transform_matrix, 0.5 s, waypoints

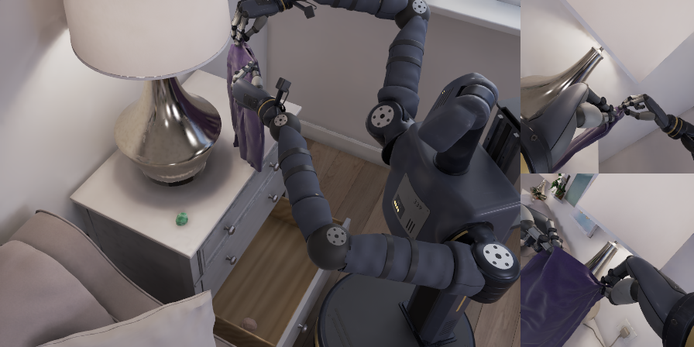R 390 -546 1138, 54 7 -84, 83 10 54, 0, tips 18 42 124, 26 51 126, 6 46 124, -10 43 56, -22 42 51. L 391 -415 1142, -39 -92 -6, -92 39 -8, 0, tips 14 -40 126, 25 -48 125, 6 -51 127, -10 -43 56, -22 -42 51. Camera 692 661 2007, -19 -63 -75, -96 28 1
right matrix: -0.119 0.833 0.540 0.390 0.993 0.097 0.070 -0.546 0.006 0.544 -0.839 1.138; gripper: 0.000; thumb: 0.018 0.042 0.124; index: 0.026 0.051 0.126; middle: 0.006 0.046 0.124; ring: -0.010 0.043 0.056; little: -0.022 0.042 0.051
left matrix: -0.095 -0.916 -0.389 0.391 -0.027 0.393 -0.919 -0.415 0.995 -0.077 -0.062 1.142; gripper: 0.000; thumb: 0.014 -0.040 0.126; index: 0.025 -0.048 0.125; middle: 0.006 -0.051 0.127; ring: -0.010 -0.043 0.056; little: -0.022 -0.042 0.051

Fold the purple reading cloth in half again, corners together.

right matrix: -0.120 0.833 0.540 0.390 0.993 0.097 0.070 -0.545 0.006 0.544 -0.839 1.137; thumb: 0.020 0.072 0.108; index: 0.018 0.033 0.118; middle: 0.005 0.034 0.116
left matrix: -0.095 -0.917 -0.388 0.391 -0.026 0.392 -0.920 -0.415 0.995 -0.078 -0.061 1.142; thumb: 0.020 -0.080 0.106; index: 0.018 -0.031 0.116; middle: 0.004 -0.030 0.114; ring: -0.011 -0.042 0.056; little: -0.021 -0.041 0.051
